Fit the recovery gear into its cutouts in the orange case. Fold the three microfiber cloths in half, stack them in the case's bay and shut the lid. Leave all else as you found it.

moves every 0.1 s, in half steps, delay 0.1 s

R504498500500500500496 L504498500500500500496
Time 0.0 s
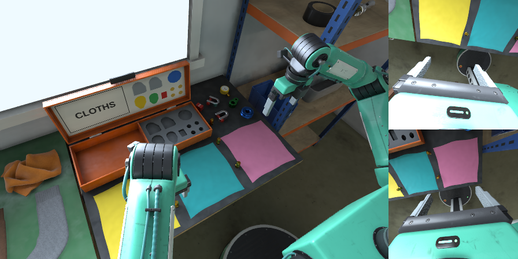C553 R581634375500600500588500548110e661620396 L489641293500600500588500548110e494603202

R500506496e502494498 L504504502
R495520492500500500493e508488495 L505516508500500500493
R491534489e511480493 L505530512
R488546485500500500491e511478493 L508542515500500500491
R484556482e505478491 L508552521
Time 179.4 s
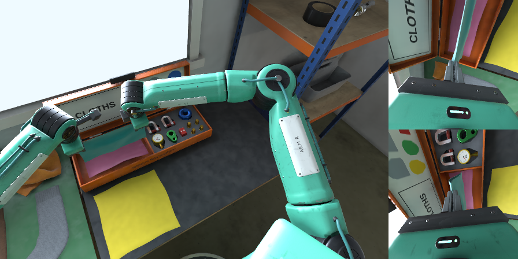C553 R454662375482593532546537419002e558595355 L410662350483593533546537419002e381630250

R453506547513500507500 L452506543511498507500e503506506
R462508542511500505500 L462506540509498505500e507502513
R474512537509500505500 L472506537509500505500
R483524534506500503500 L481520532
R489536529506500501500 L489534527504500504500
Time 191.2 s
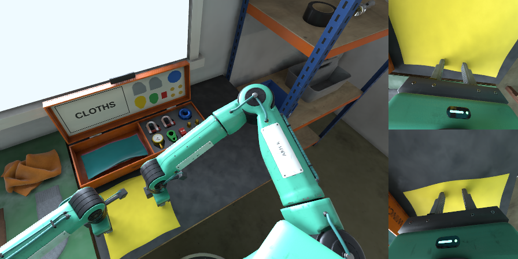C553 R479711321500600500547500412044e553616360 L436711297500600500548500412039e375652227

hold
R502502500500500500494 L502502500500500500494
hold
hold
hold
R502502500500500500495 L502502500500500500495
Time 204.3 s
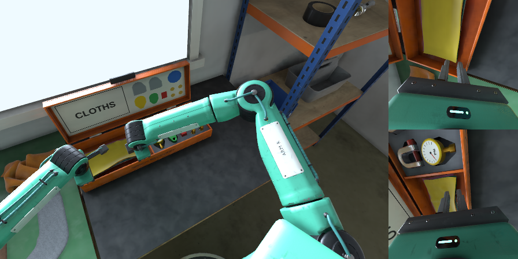C553 R456695363486596526548529417018e551610358 L412695338486596526548530417020e378645241

R510450483491500495505 L510448483491500495505e498470504
R511462487494500497500e504482496 L508462483494500497500e500478504
R509474491496500498500 L507474487496500498500
R505486493 L503486494
L502494498498500500500
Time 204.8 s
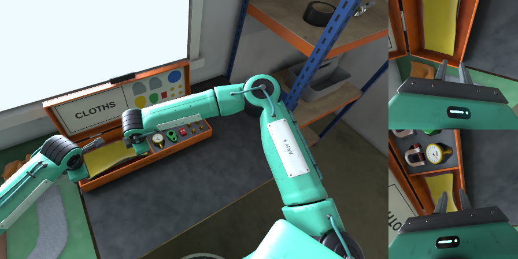C553 R458684359489597520549522416030e553605357 L414684334489597520549523416030e377639241

hold
hold
R498500500498500500496 L501494494
R492502501498500498492 L501490486
R484506502498500498493 L498486476
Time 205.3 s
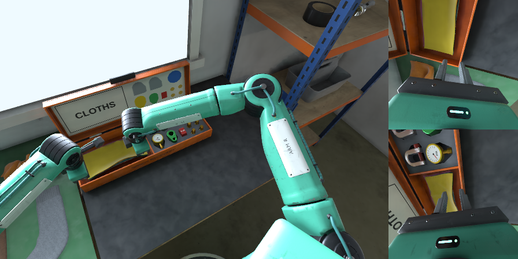C553 R457683359490598519549521415027e553605357 L414683333489598519549522415030e377639241

R478508502498500500492 L495486470
R476510502498500500492 L494484466502500500500
R476510502498500498494 L496482462
R476512501498500498500 L496482458
R476512501498500498500 L496482458500500502500
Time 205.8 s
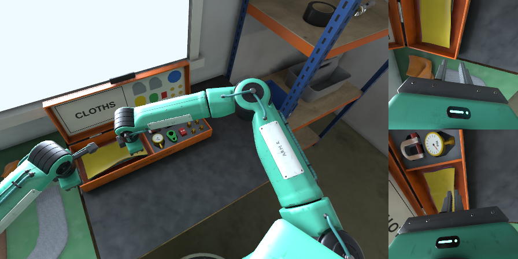C553 R451686360491598516549519415007e546608356 L412680325489597520549523416030e374638233

R478514498496500498500 L498482460
R478516498496500498497 L502482460502500502500
R478518498 L504484459
R479518496498500498500 L502486460
R481520496496500498500 L504488461500500500500
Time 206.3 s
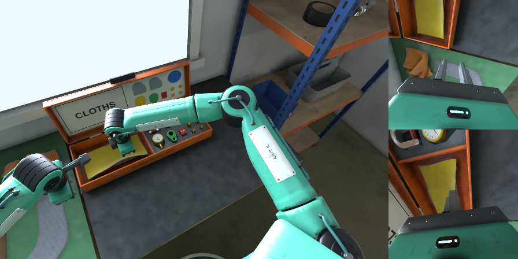C553 R444691360493599513549515414000e539613354 L411675314488597522549525416030e372636223

R482522498 L508488461502500502500
R486524497498500500500 L510488461
R490522497 L510490461e497492470
R497526494 L510492461502500500500e499492468
R501528492500500500500 L510492461502500502500e499494468
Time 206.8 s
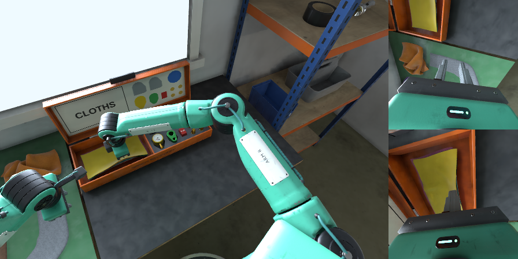C553 R439697359494599511549512414000e533619352 L412673303487597523548526416030e371635213

R505526489 L512492459502500502500
R507524489 L512490461502500502500
R507524491 L512492465
R507520493 L513496470502500500500
R506514495 L510498477
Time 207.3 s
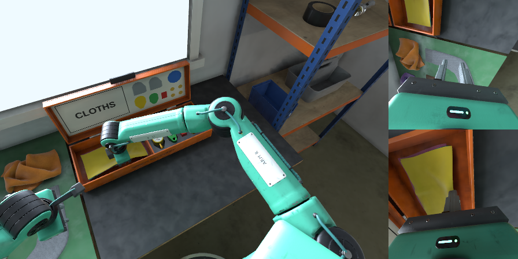C553 R439705357495599511550512414000e532623352 L415671293486596525548529417030e371633204

R504508498 L508498485
L505498493
L504498498
L502498500500500502500
R504500498
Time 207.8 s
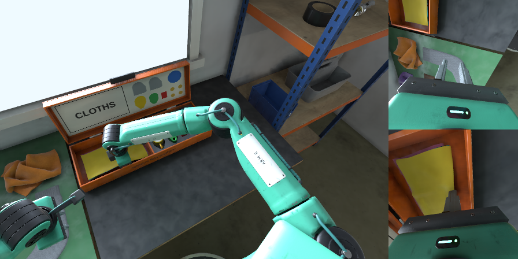C553 R440707357495599511549512414000e532624352 L416671289486596526548529417030e371633201

hold
hold
R502486500
R502470500
R504452500
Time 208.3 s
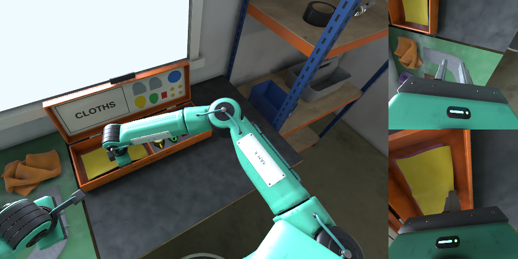C553 R440706356495599511549512414000e532623352 L416671289486595526548530417030e371633201

R506440497500500500506 L504496498
R506430499
R505422506502500502508
R505420512
R506418515504500502507e509456493
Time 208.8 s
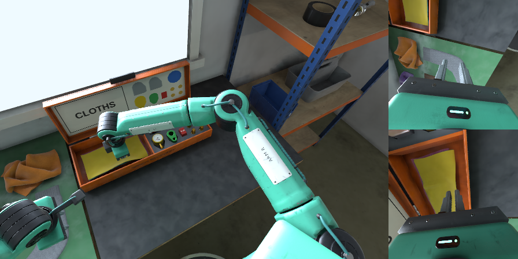C553 R440690357494599511549513414010e535614352 L416671289486595526548530417030e371633201

R506420519506500503500
R506422521506500503506
R505424526506500503500
R503426526504500504505
R501426526504500504500
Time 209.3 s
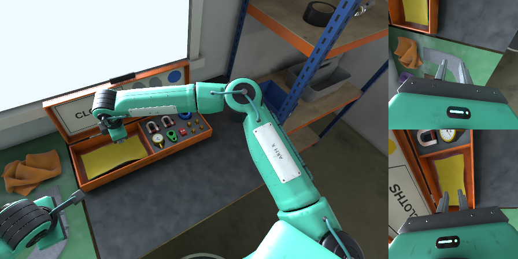C553 R441668363491598516549519415023e539603351 L416671289486595526548530417030e371634201

R499426528506500503504
R499426530506500503500
R500426534504500504505
R500428538504500504500
R500432540506500503500
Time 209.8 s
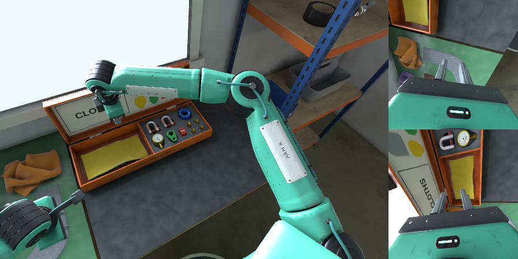C553 R441648371488597521549524416037e540596348 L416671289486595526548530417030e371634201

R500440538506500503500
R497450532504500504504
R499464524504500502500
R502476516
R503486508
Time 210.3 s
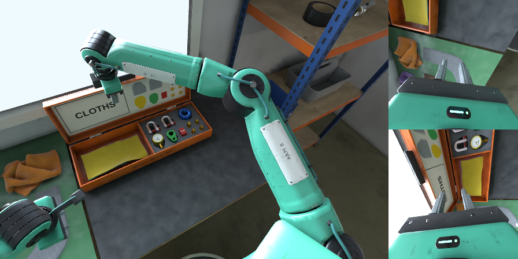C553 R439634381486596525548528417041e538592345 L416671289486595526548530417030e371634201

hold
hold
hold
B504498500
B514491500
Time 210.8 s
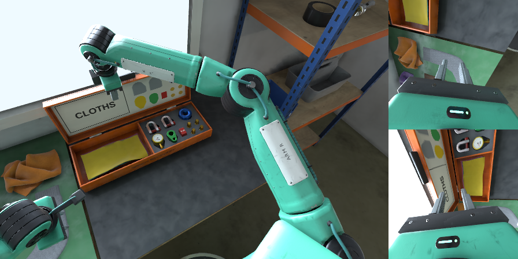C553 R439632382486596525548529417041e537591345 L416671289486595526548530417030e371634201

B526482500
B535475500
B539473500
B535476500
B525483500
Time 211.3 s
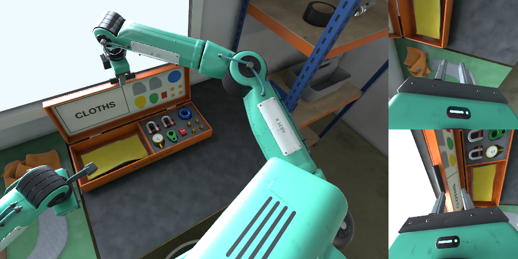C553 R442633404486596525548529417041e539592363 L419671311486596525548529417030e373634219

B511492500
hold
hold
hold
hold
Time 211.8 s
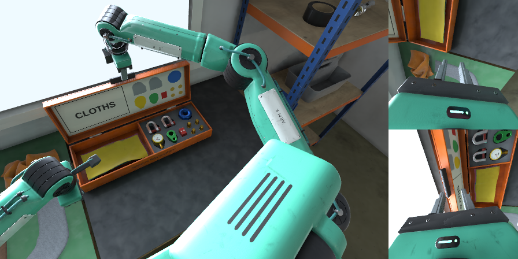C553 R442631406486596526548529417041e540591370 L419670314486595526548530418030e374633226

hold
hold
hold
hold
hold
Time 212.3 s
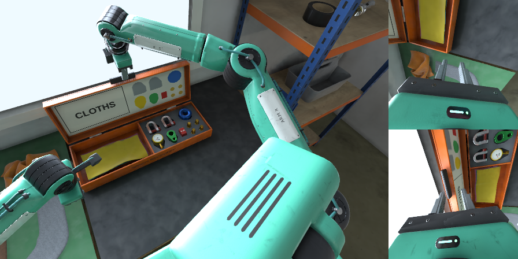C553 R442632407486596525548529417041e540591370 L419671315486595526548530417030e374634226

R499504510498500498500
R494508519496500498503
R490512523494500497500
R489516527491500495495
R489520525492500497500
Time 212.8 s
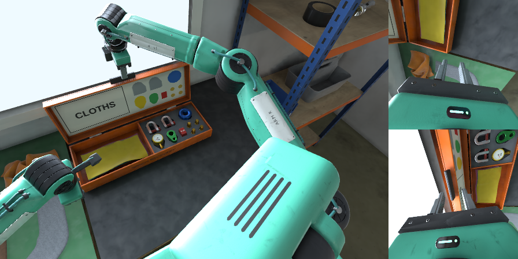C553 R440634412488597521549524416044e535595369 L419671315486595526548530417030e374634226

R492522521494500497494
R497522514496500496500
R501524506496500498497
R502528502496500498500
R506528499498500498497
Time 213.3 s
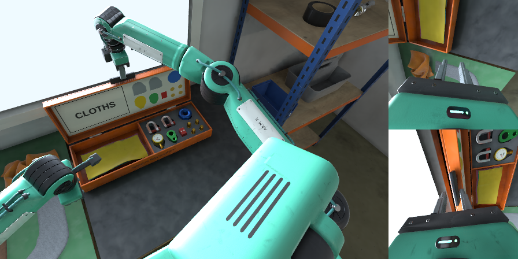C553 R438641417491598515549517415033e525602365 L419671315486595526548530417030e374634226

R506524497498500498500
R506516495
hold
R506500497
hold
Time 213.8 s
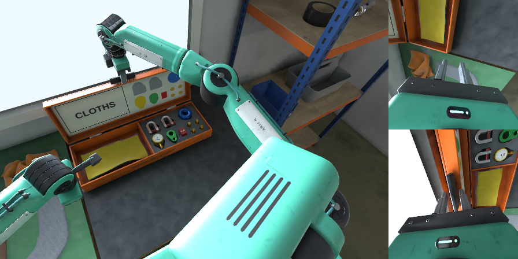C553 R438646416492599513550515415030e525605366 L419671315486595526548530417030e374634226

hold
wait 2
R506498497
hold
R506498497
hold
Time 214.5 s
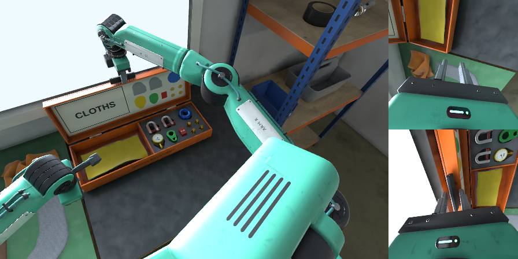C553 R438646416492599513549516414030e525605366 L419671315486595526548530417030e374634226

hold
R504498498500500500497
hold
R504498498500500500497
hold
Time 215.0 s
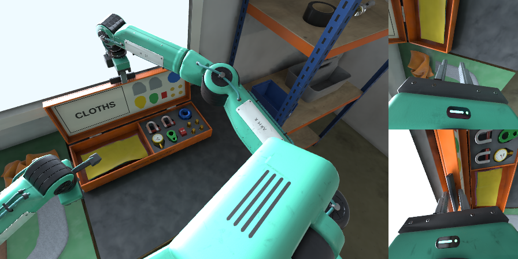C553 R438646416492599513549515414027e525605366 L419671315486595526548530417030e374634226

R506500497500500500497
hold
R504498500500500502497
hold
R504498498500500500497
